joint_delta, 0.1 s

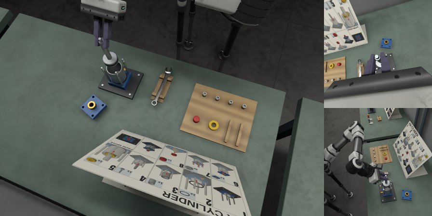R joints -30 111 71 122 104 97 -92, 685 -224 248, 66 0 -75, -1 -100 0, 15. Torso joints 605. Base. Camera 970 97 747, -29 -16 -94, -35 94 -5

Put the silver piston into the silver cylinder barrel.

R500498504503504498497492 B500500500
